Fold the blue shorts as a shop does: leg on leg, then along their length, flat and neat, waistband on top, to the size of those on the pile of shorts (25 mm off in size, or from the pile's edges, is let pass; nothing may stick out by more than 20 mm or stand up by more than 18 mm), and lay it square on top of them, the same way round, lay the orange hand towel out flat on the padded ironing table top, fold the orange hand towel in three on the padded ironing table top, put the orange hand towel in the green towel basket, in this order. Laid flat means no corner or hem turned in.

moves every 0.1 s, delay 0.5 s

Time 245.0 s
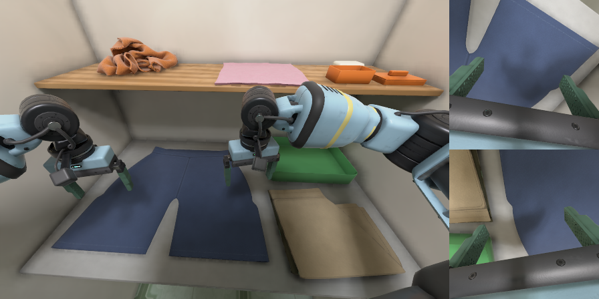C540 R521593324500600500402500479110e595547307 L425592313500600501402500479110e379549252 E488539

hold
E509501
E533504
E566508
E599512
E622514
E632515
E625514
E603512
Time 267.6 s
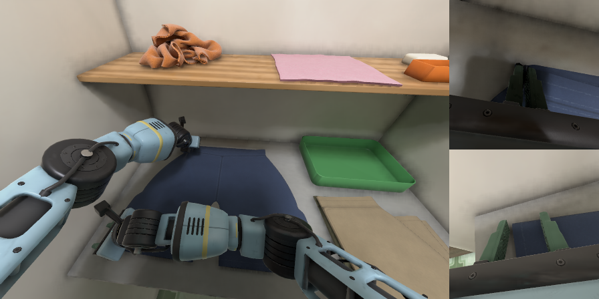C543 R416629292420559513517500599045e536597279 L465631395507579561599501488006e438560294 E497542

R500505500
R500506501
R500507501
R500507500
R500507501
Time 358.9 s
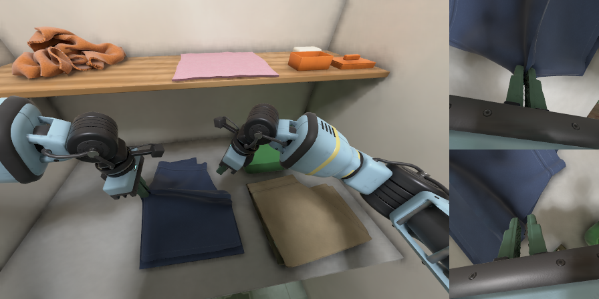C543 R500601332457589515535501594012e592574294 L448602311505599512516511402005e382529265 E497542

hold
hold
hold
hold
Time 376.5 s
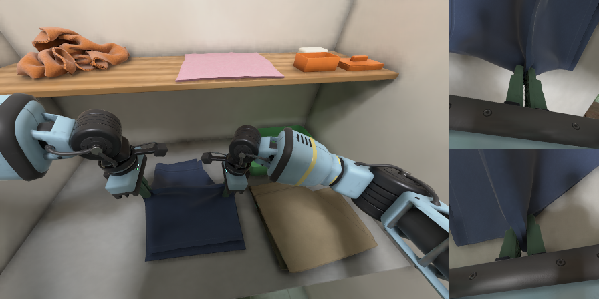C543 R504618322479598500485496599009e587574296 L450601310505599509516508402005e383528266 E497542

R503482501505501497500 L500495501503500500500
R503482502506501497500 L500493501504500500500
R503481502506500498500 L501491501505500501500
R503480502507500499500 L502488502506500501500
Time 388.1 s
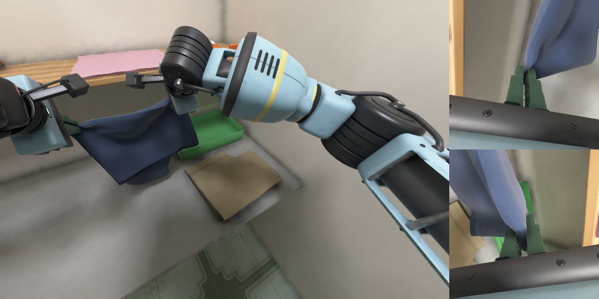C543 R469556357459565564465424554009e562542302 L422554323469565570535576445004e371524248 E497542

R523499518500499500500 L524499516
R523499519500499500500 L524499516
R523499519 L524499517
R523499519500499500500 L523499517500500499500
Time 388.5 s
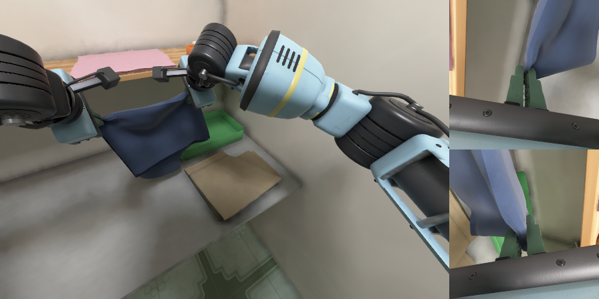C543 R479556365459565564464424554009e569543302 L431553330469565570536576446004e379520257 E497542

R522500519 L523499517
R522500520500499500500 L523500517501499499500e524495516
R521500519 L522500517
R520500518500499500500 L521499517
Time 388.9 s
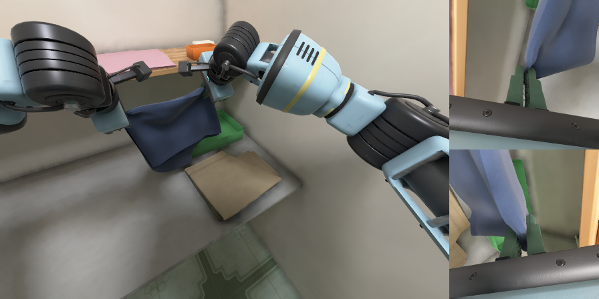C543 R489556374458565563463424554009e574544302 L442553338469565569537576446004e389517267 E497542

R519500518 L520500516
R518499517500499500500 L519500516500500499500
R517500516 L517500515
R516500515 L516500514
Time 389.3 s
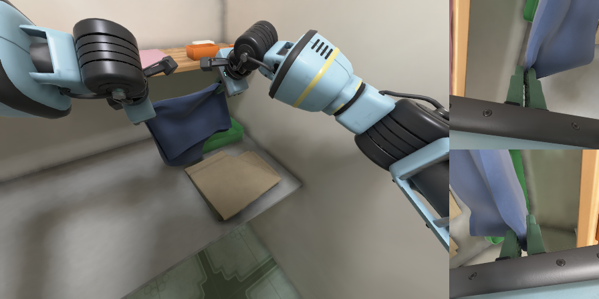C543 R498556382457566562462425554009e577544301 L452553345469565569539575446004e399516274 E497542

R514500514500500500500 L515500513
R513499513 L514500512
R511499512500499500500 L512500511
R509500510 L510500509501500499500
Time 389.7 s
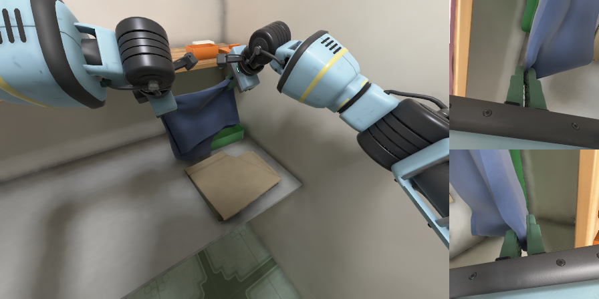C543 R506556390456566560461425553009e578544301 L460553353470566569539574446004e408516280 E497542

R505500505 L506499505
hold
R501499500
hold
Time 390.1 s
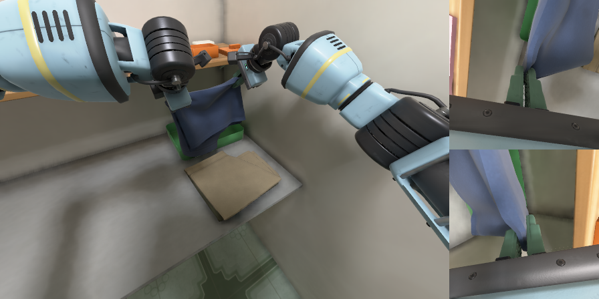C543 R512556396455567560460425553009e576543302 L467554358470566569539574446004e415517283 E497542

hold
hold
hold
hold
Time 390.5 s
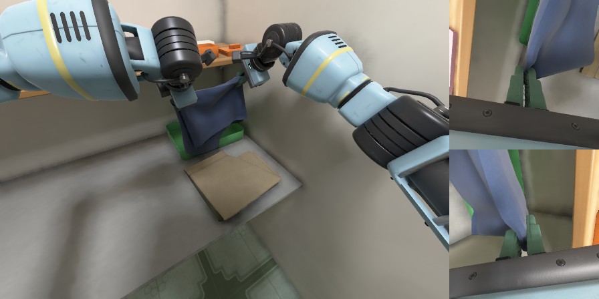C543 R513556397455567560460425553009e576543302 L468554360471566569540574446004e417518284 E497542

hold
hold
hold
hold
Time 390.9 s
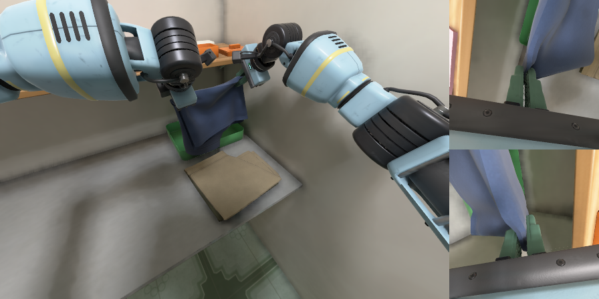C543 R513556397455567560460425553009e576543302 L468554360471566569540574446004e417518284 E497542

hold
hold
hold
hold
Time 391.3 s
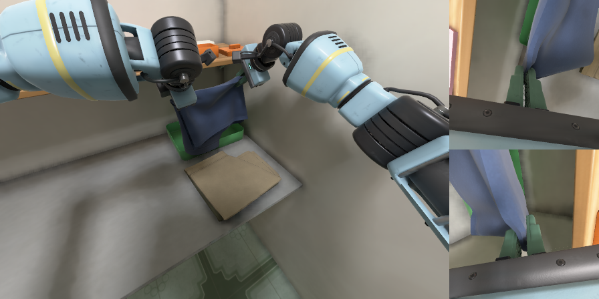C543 R513556397455567560460425553009e576543302 L468554360471566569540574446004e417518284 E497542

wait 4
Re495508502
R499499500e492512502
Re491513502
Re490513502
Re491512501
Re490512500
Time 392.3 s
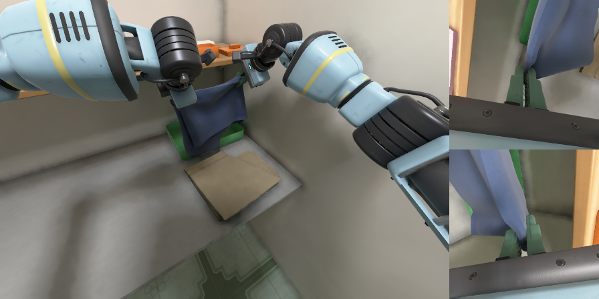C543 R513556397455567560460425553009e575544302 L468554360471566569540574446004e417518284 E497542

Re488511501
Re488511500
Re487510500
Re486508500
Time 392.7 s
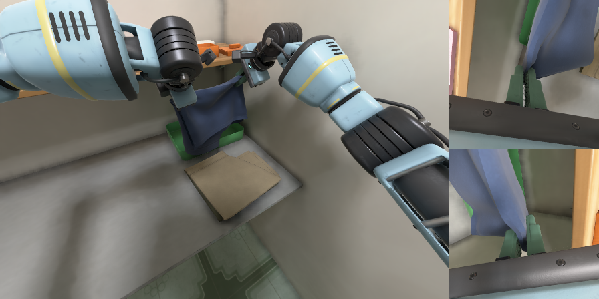C543 R513556397455567560460426554009e571550302 L468554360471566569540574446004e417517284 E497542

Re486508499
Re486507499
hold
hold
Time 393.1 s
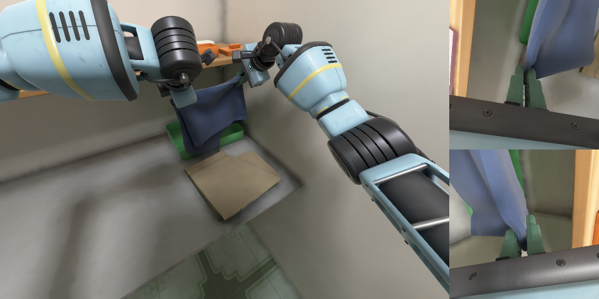C543 R513556397455567560460425553009e566555302 L468554360471566569540574446004e417517284 E497542

Re496501500
hold
hold
hold
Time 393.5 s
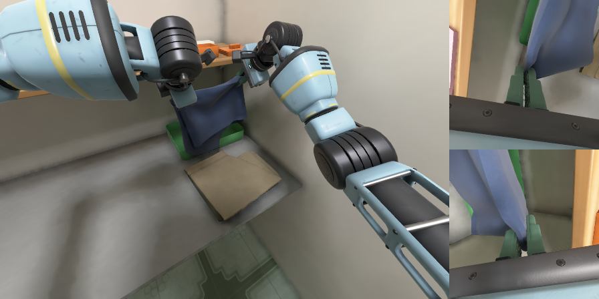C543 R513556397455567560460425553009e560557301 L468554360471566569540574446004e417518284 E497542

R500500500500500500500
hold
R500499499
hold
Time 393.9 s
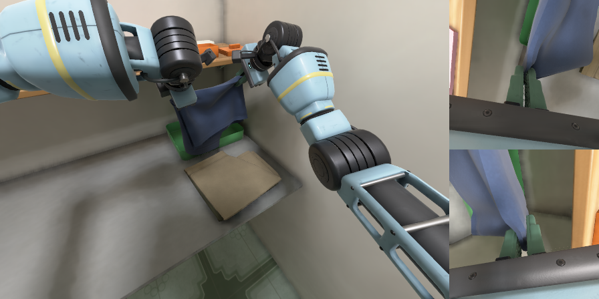C543 R513556397455567560460425553009e559558301 L468554360471566569540574446004e417518284 E497542

hold
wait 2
R501503500 L500503499
R501506499e506505500 L501506499
R502509498e508507501 L501509499
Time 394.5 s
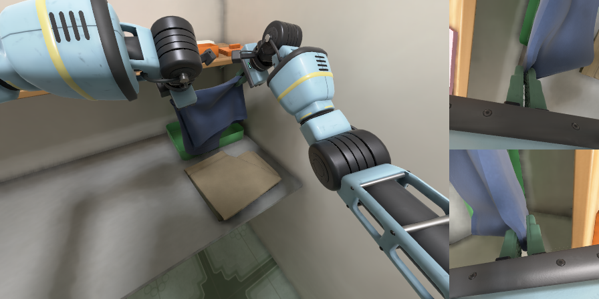C543 R513556397456567560460426554009e559558301 L468554360471566569540574446004e417518284 E497542

R502510498e508508500 L502510498
R502511497 L502511497
R502511497 L502512497
R502513497 L501513497500499501500
R503513497 L502514497
R503514497 L503514496e502501501
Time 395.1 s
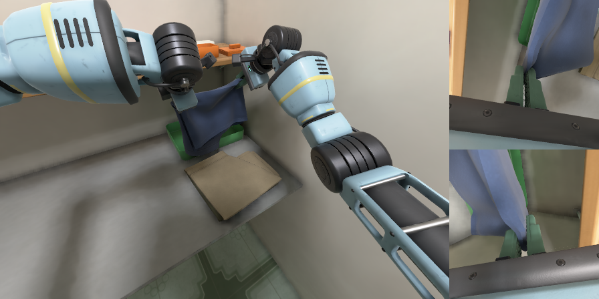C543 R514559397456567560460426554009e562561301 L468557359471566569540574447004e417519285 E497542

R503513496 L502514496e501502501
R502514496 L502513496
R503514497 L502514496
R503512497 L503512496
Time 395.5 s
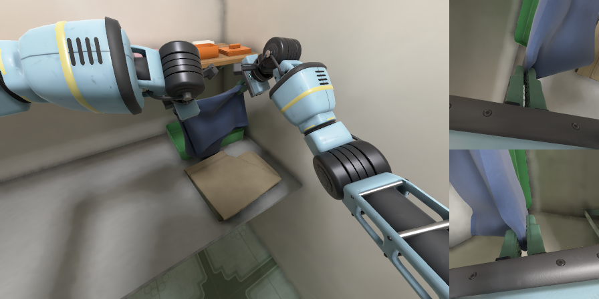C543 R515565395456567560460426554009e565566300 L469562358470566569540575447004e417521286 E497542

R503513496 L503513496
R502511496 L503512496
R502511497 L502510497
R502509497 L502509497
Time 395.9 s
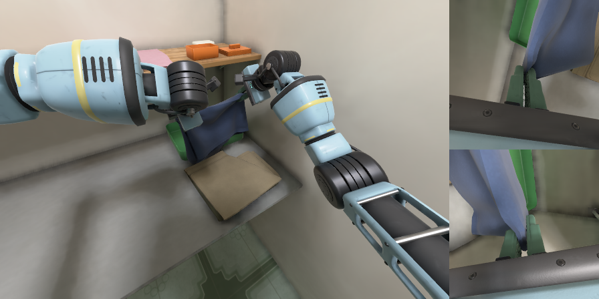C543 R516571394456567560460426554009e567572299 L470568357470566569540575447004e418523286 E497542

R502508498 L502508497
R501504499
hold
hold
